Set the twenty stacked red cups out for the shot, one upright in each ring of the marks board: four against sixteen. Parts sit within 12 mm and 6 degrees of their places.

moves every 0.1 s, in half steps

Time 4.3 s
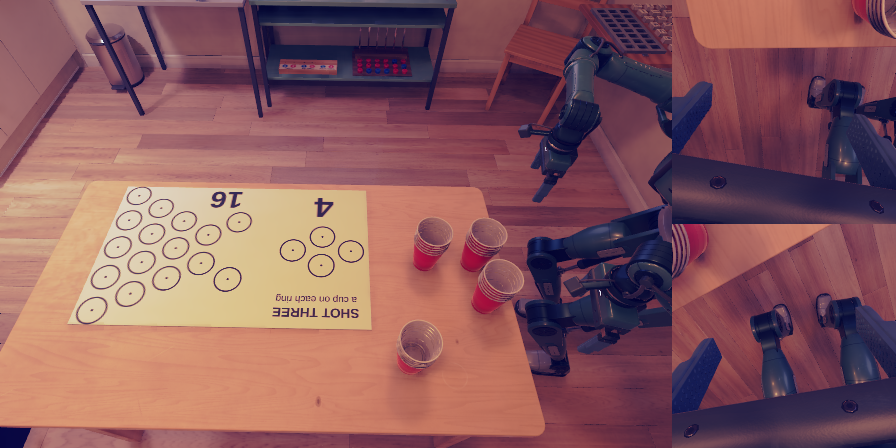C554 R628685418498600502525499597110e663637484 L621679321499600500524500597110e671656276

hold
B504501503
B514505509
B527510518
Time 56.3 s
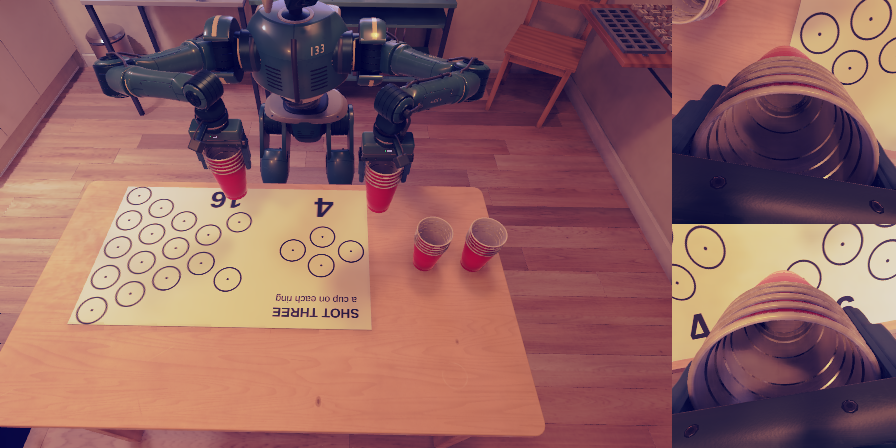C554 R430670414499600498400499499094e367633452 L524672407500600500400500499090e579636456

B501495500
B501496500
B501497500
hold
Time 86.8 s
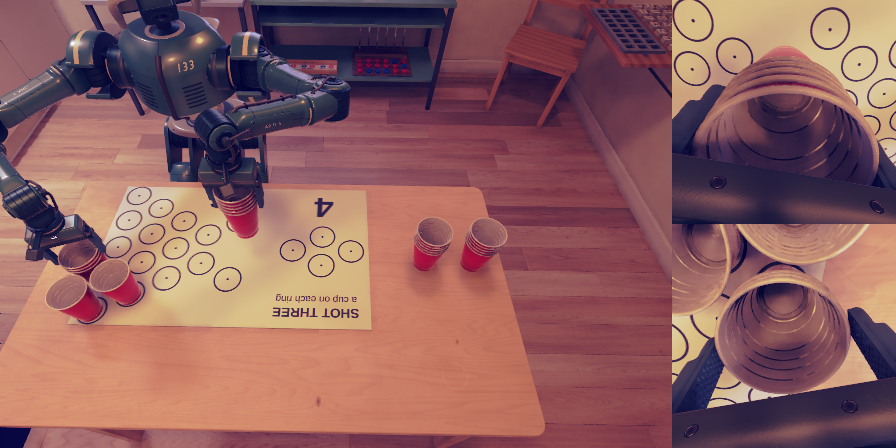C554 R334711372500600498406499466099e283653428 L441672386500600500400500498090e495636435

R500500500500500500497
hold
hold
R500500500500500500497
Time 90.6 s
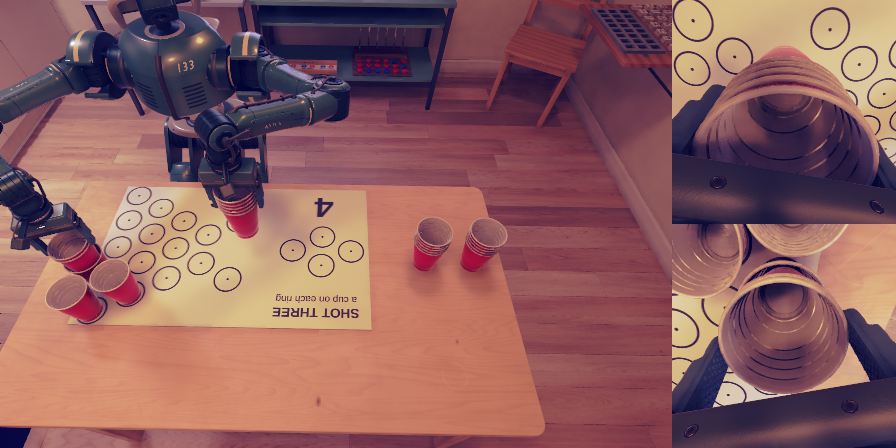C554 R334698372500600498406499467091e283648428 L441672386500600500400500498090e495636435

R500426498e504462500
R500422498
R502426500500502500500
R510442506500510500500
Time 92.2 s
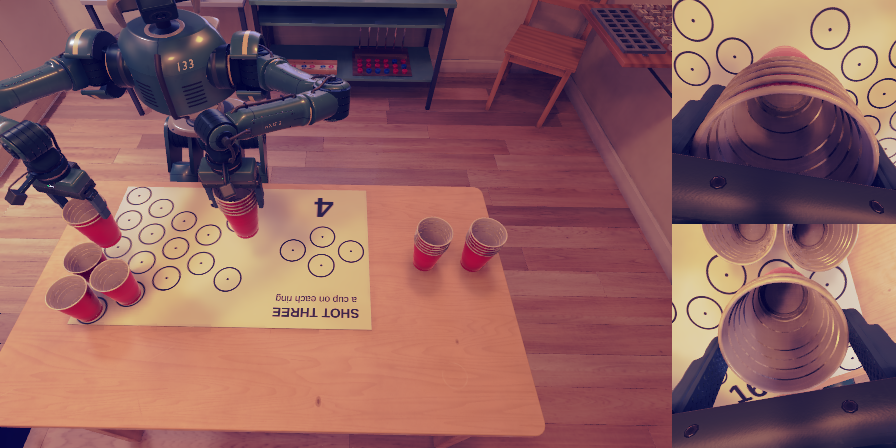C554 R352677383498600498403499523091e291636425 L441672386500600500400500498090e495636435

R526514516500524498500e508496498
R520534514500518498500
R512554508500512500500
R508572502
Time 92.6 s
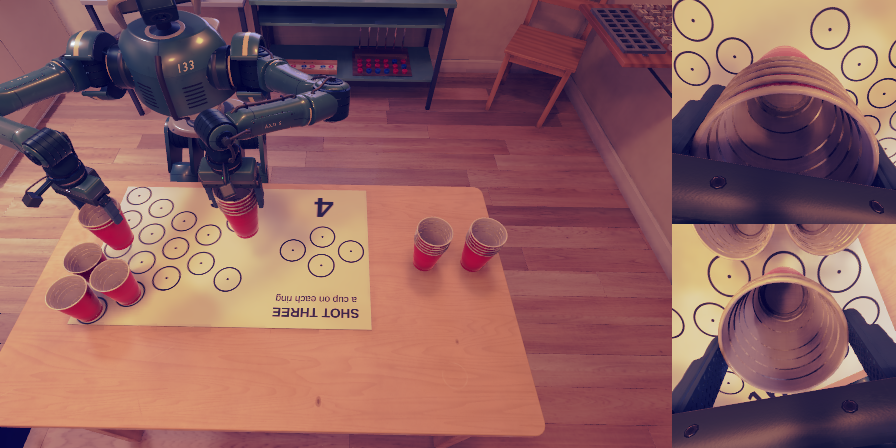C554 R356686386498600498406499534091e292638424 L441671386500600500400500498090e495636435

R506578500
R504580500
R498578500
R496572502
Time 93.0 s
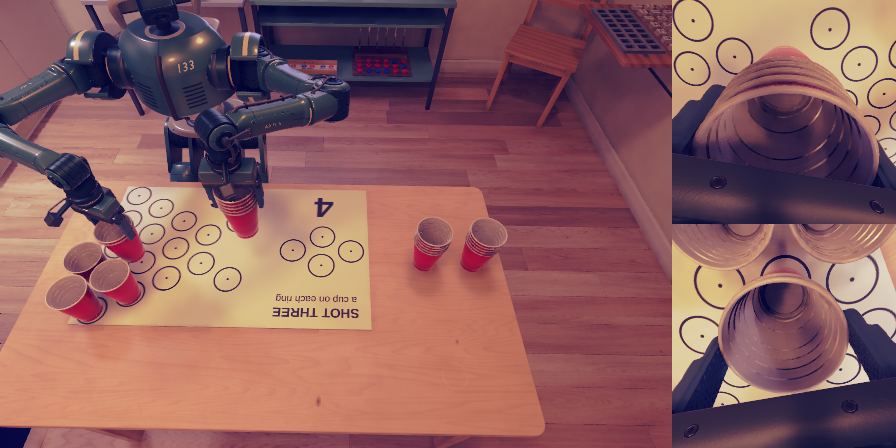C554 R356702386498600498406499534091e292646423 L441672386500600500400500498090e495636435

R496562502
R500548502
R500534502
R500522500
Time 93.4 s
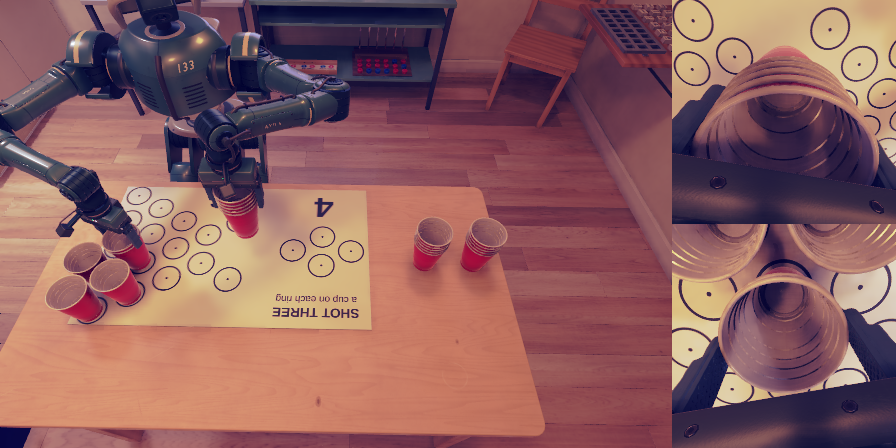C554 R356712386498600498406499534091e292651423 L441672386500600500400500498090e495636435

R500516498
R500510498
hold
hold
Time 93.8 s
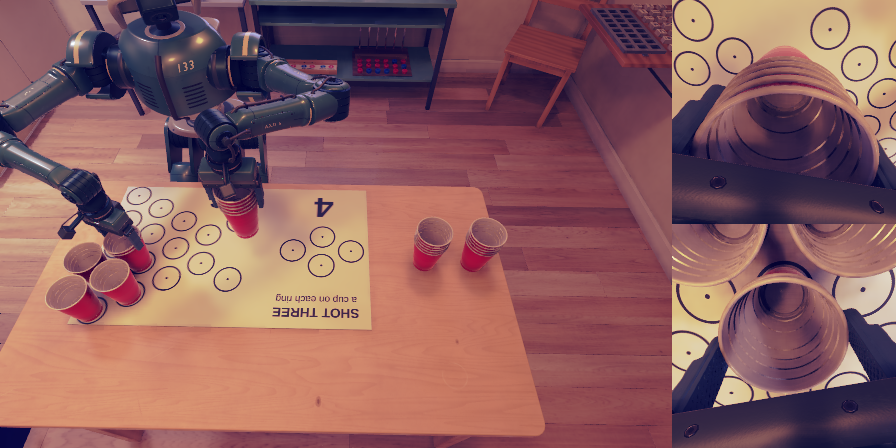C554 R356713386498600498406499534091e292652423 L441672386500600500400500498090e495636435

R500502500500502500510
hold
R500500500
hold
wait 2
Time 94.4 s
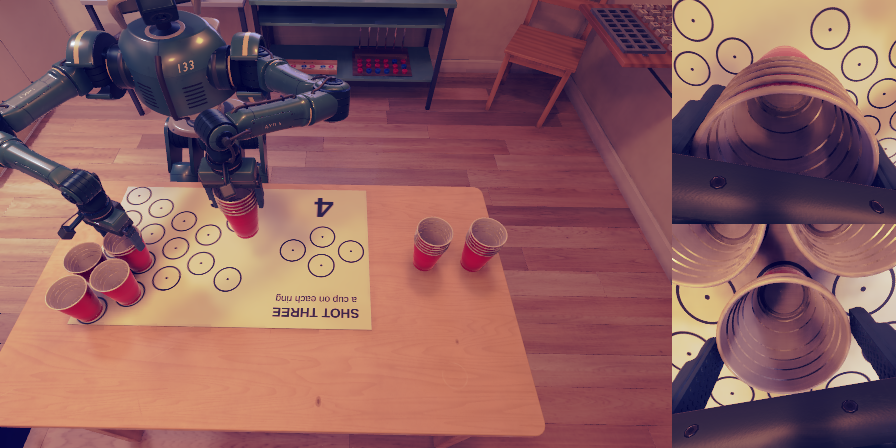C554 R356713386498600498406499535101e292652423 L441672386500600500400500498090e495636435

R500494500
R500488500
R500486500
R500488500
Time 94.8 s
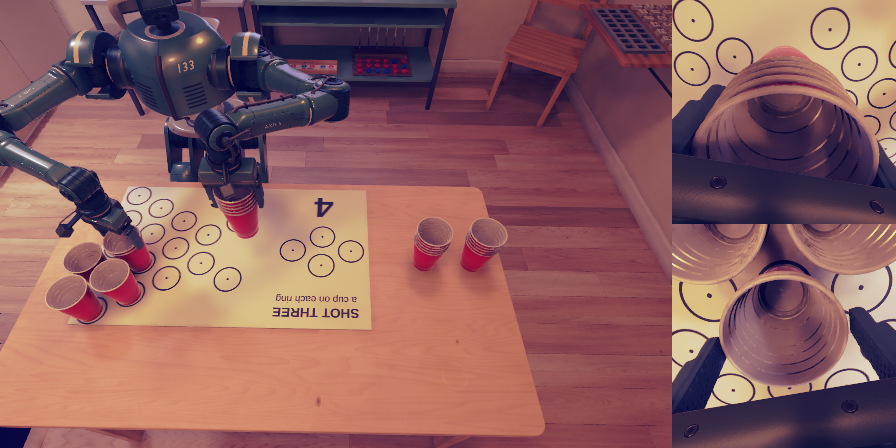C554 R356712386498600498406499535101e292651423 L441672386500600500400500498090e495636435

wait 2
R500500500
hold
R502500500500500500497
R502500500500500500496
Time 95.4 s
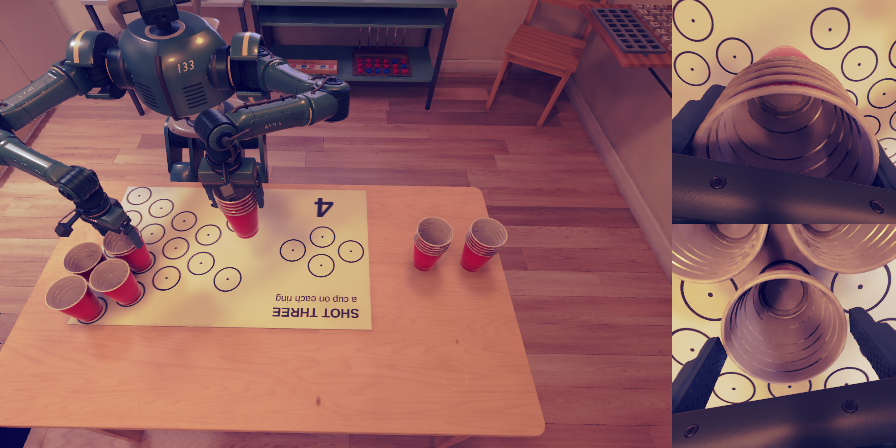C554 R356711386498600498406499535098e292651423 L441672386500600500400500498090e495636435

R500500500
R498500500500500500497
hold
R500500500
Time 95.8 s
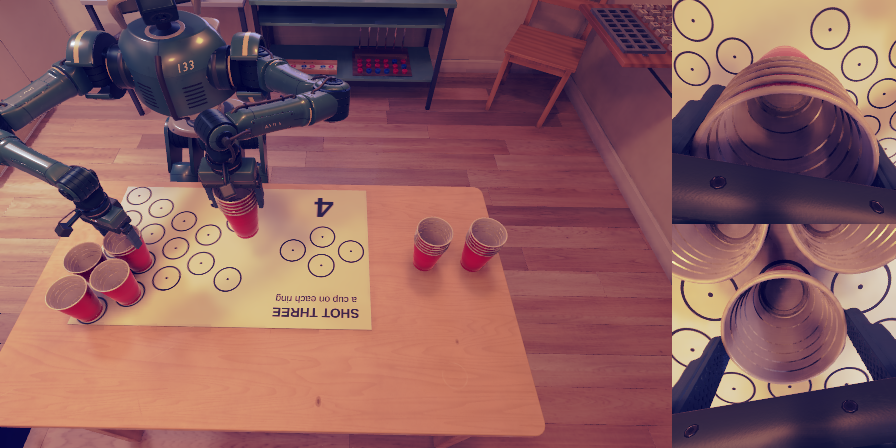C554 R356711386498600498406499535094e292651423 L441672386500600500400500498090e495636435

R500500500500500500497
hold
hold
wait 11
R500496500
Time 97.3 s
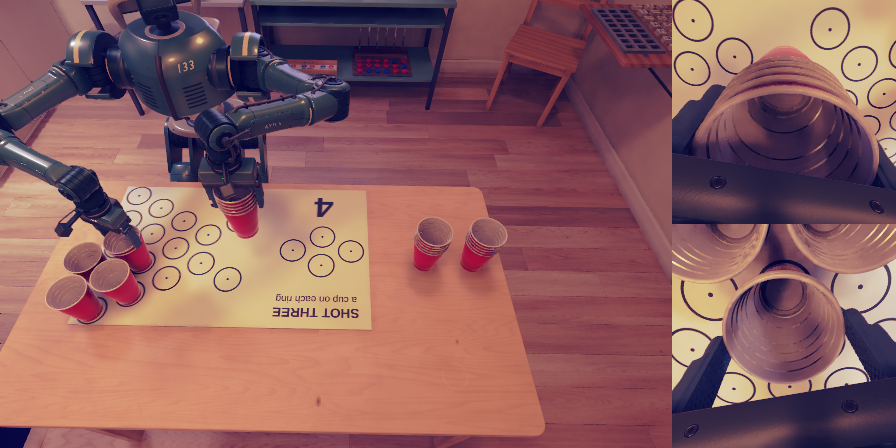C554 R356711386498600498406499535091e291651423 L441672386500600500400500498090e495636435

R500492500
R500488500
R500488500
R500490500
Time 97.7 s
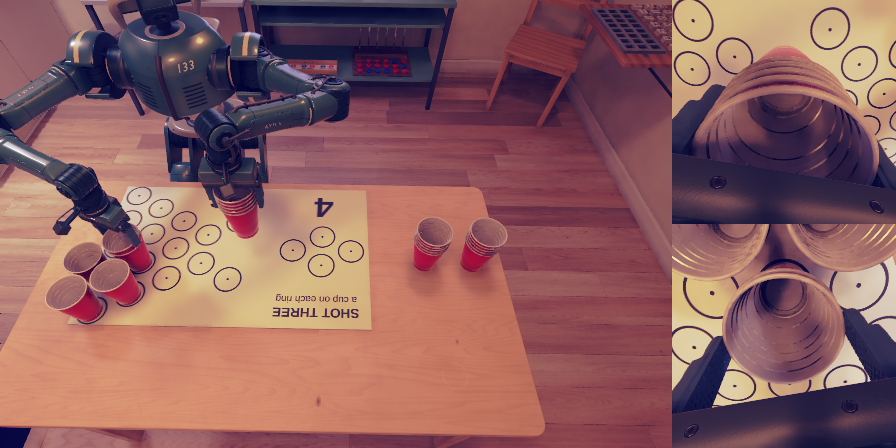C554 R356709386498600498406499535091e291650423 L441672386500600500400500498090e495636435

R500490500
hold
hold
hold
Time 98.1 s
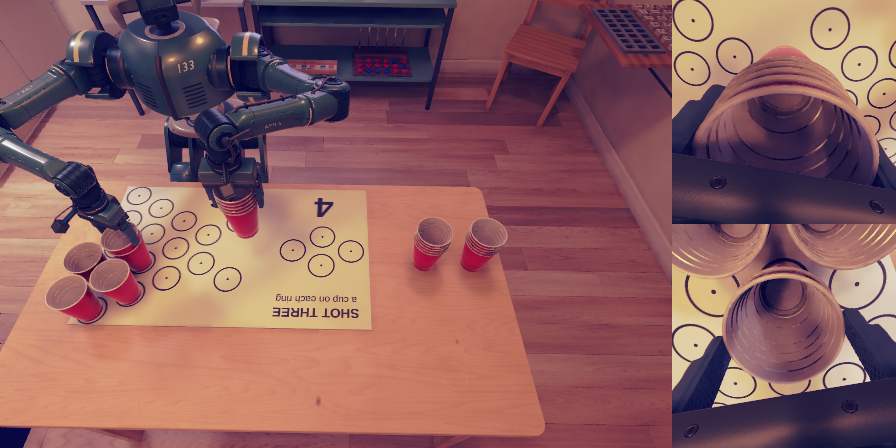C554 R356707386498600498406499535091e291649423 L441672386500600500400500498090e495636435

R500490500e500490500
R500478500e502482500
R500460500
R500448500
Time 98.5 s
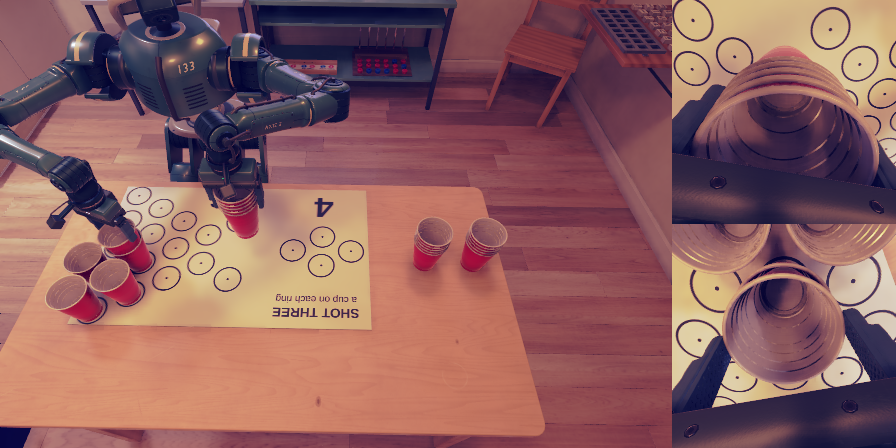C554 R356701386498600498406499535091e291647423 L441672386500600500400500498090e495637435

R500434498
R500430498
R500424498500498500500
R498426500500496500500
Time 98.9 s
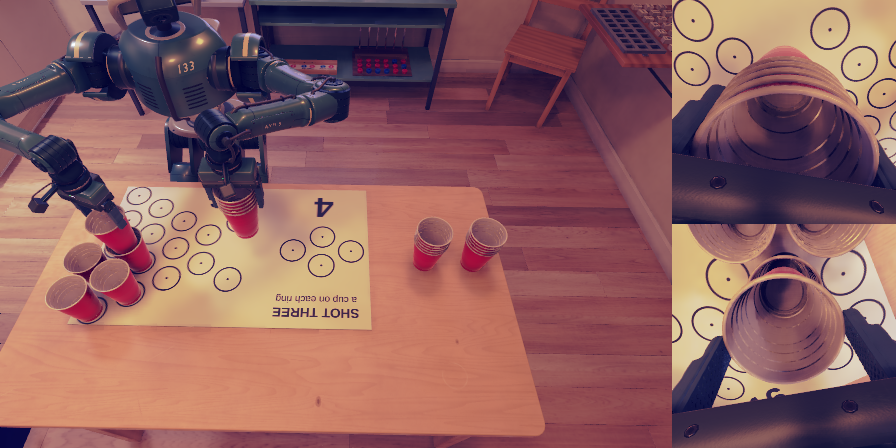C554 R356686385499600498406499534091e292640424 L441672386500600500400500498090e495636435

R490438504500490500500
R482456508500484500500
R474476512502478500500
R472488514502476500500
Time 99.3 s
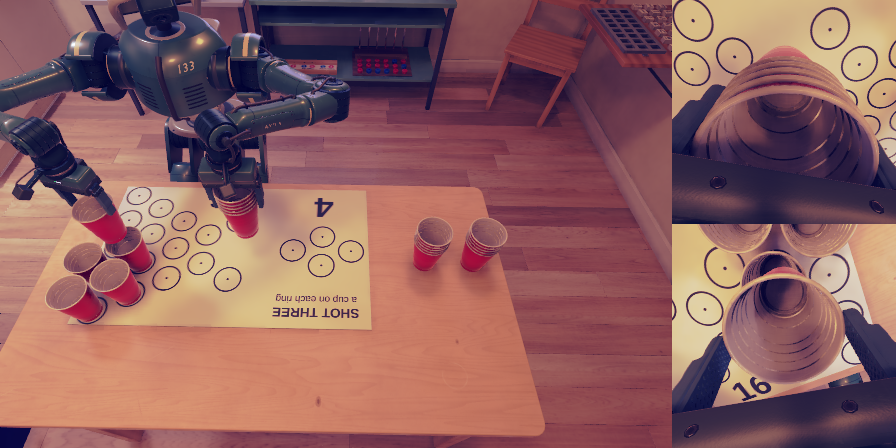C554 R352678387499600498402499522091e290636426 L441672386500600500400500498090e495636435

R472494516500474500500
R472498518500474502500
R472500520500474502500
R472500518500472500500
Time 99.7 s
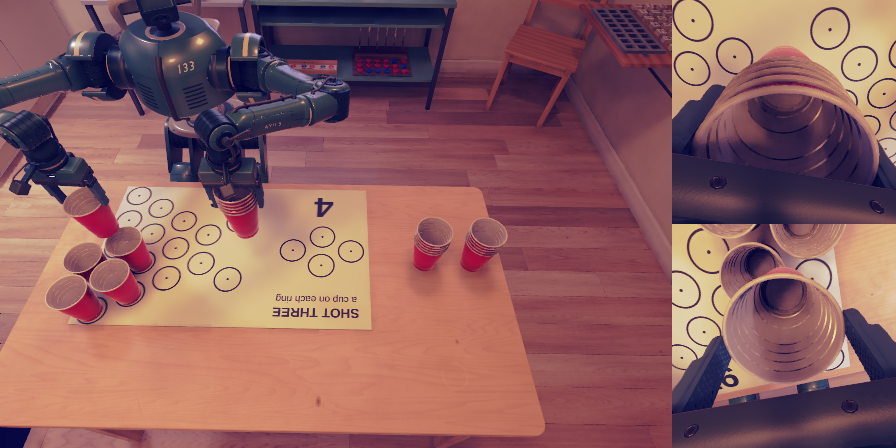C554 R346677391499600498400499503091e284637429 L441672386500600500400500498090e495636435

R472500518500472500500e472500520
R470500518500474500500e472498520
R470500518500474500500
R468502518502472500500
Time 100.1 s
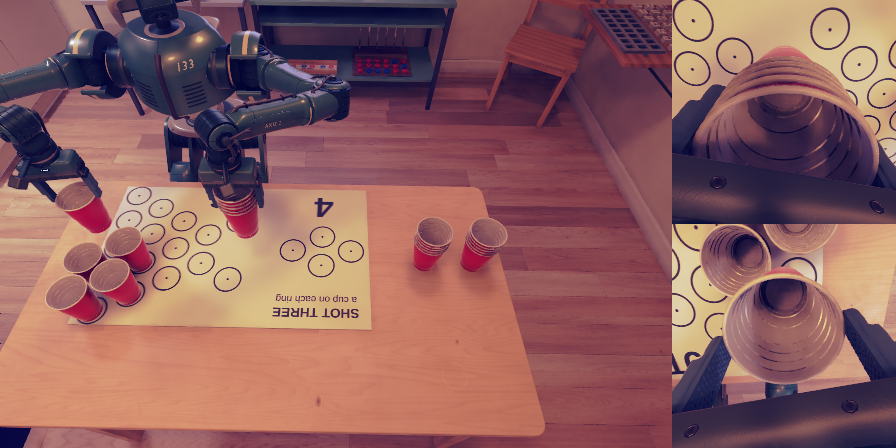C554 R340678395500600497402499482091e278637434 L441672386500600500400500498090e495635435

R468508516502474500500
R470516516500478500500
R478538514500482500500
R486558510500488500500
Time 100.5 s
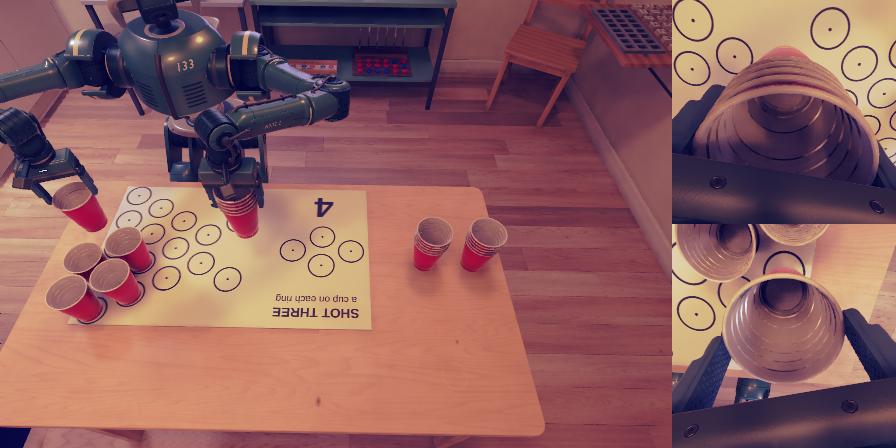C554 R335683398500600498405499467091e273641438 L441672386500600500400500498090e495636435

R496570506
R500574504
R500576502
R498578498
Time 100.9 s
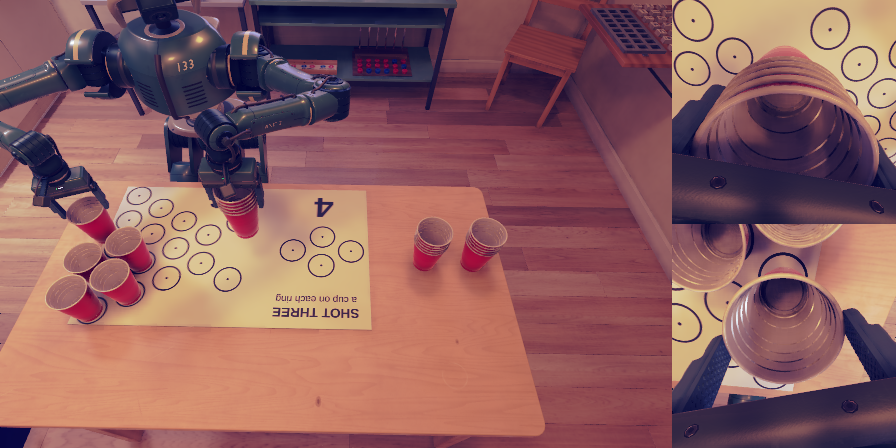C554 R335699398500600498406499466091e271648439 L441672386500600500400500498090e495636435

R498574496
R498564498e500518500
R498546500
R498530500
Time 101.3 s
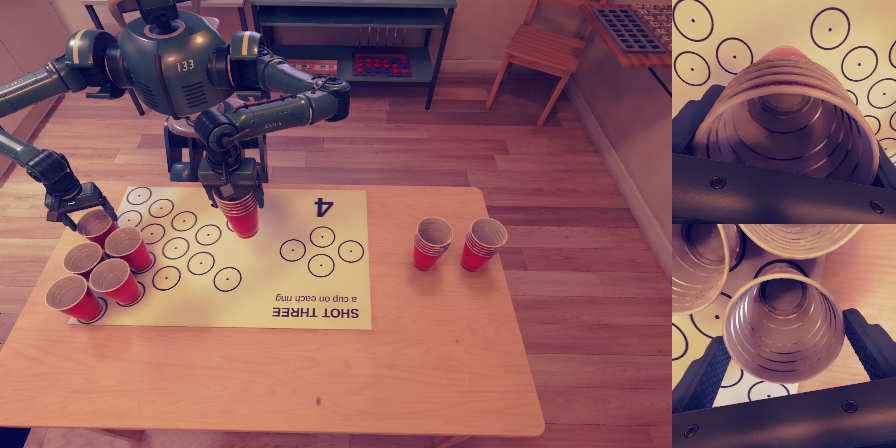C554 R334711398500600498406499466091e271652439 L441672386500600500400500498090e495636435

R500520500
R502516500
R502510500
hold
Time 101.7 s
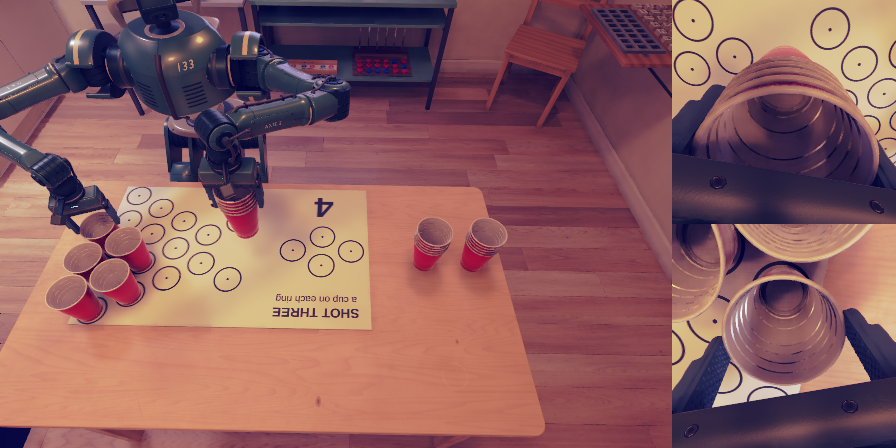C554 R335714398500600498406499467092e271654439 L441672386500600500400500498090e495636435

hold
hold
R500500500500498500510
hold
R500500500500500500500
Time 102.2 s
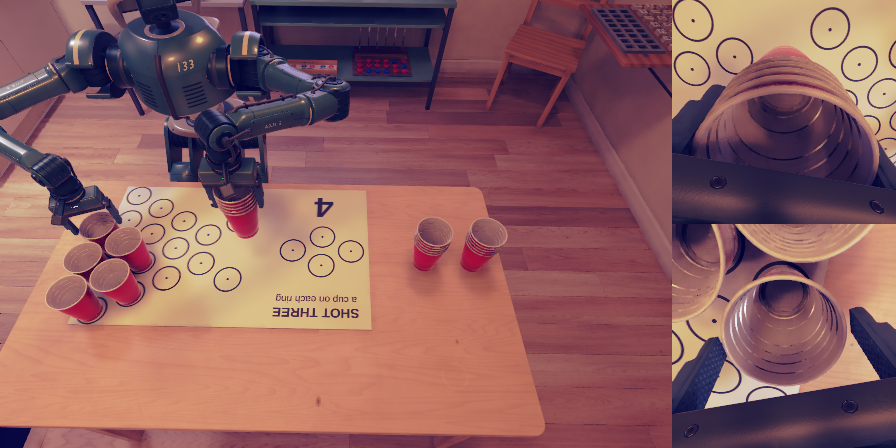C554 R335714398500600498406499466101e271654439 L441672386500600500400500498090e495636435

hold
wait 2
R500490500
R502480500
R502466502
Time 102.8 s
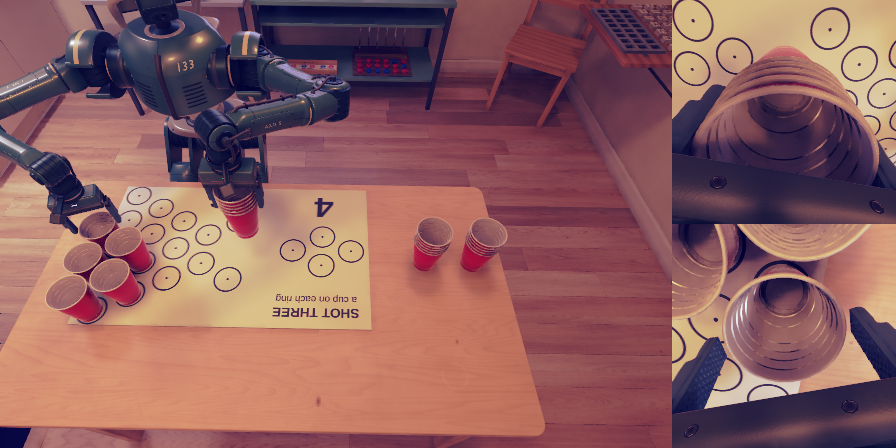C554 R335712398500600498406499466101e271653439 L441672386500600500400500498090e495636435

R500452504500500500509
R492434508
R486422514
R478420522
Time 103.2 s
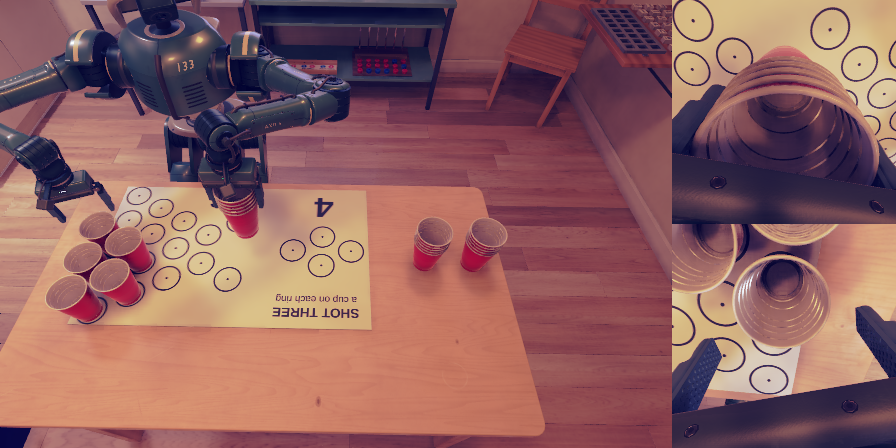C554 R333699400500600498406499466110e270648441 L441672386500600500400500498090e495636435

R472424528
R470434532
R472448532
R478466524
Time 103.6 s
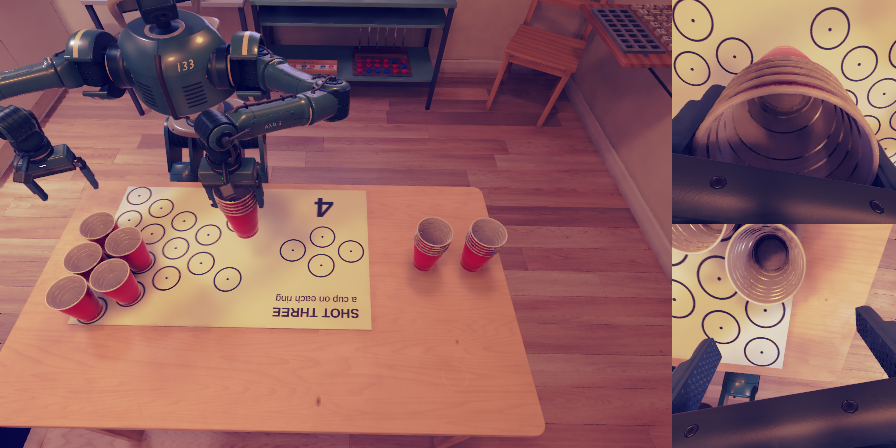C554 R328685406500600497406499466110e265644447 L441672386500600500400500498090e495636435

R486478514
R494490506
hold
hold
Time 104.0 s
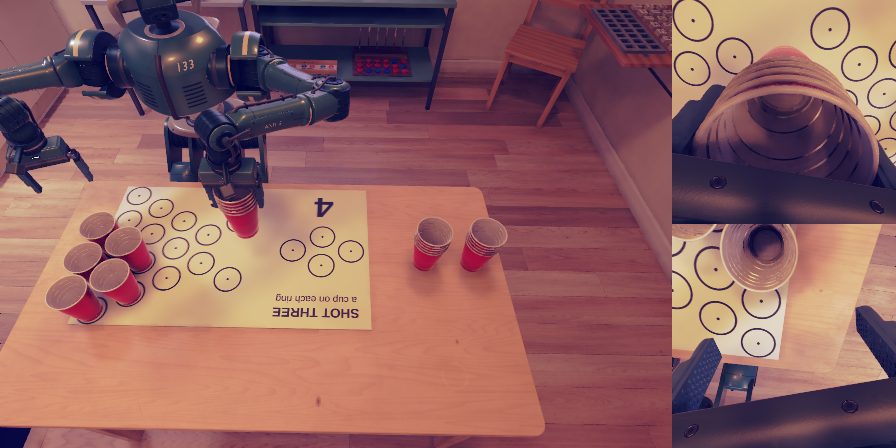C554 R326682408500600498406499466110e264643449 L441672386500600500400500498090e495636435

R500500500 L496500500500502500500
L490500498500506500500
L482500496500512500500
L474502494500518500500
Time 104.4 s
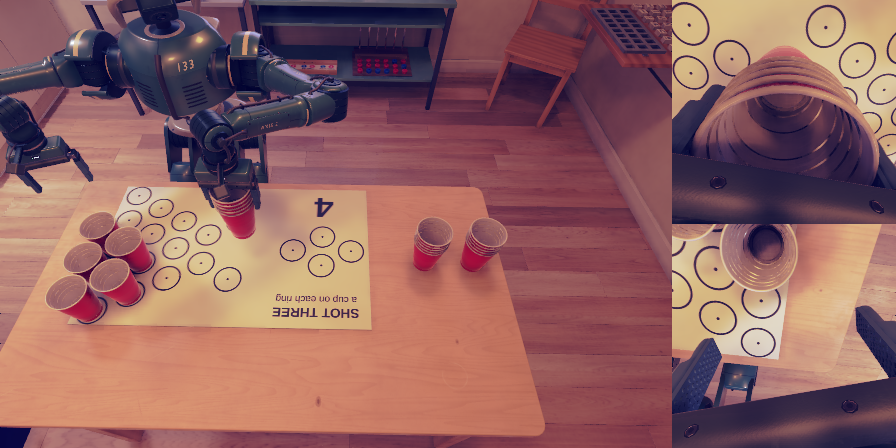C554 R326682408500600498406499466110e264643449 L439672386500600500400500505090e494636434

L464502494500522500500
L458502494500526500500
L454502492500528500500
L452502492500530500500
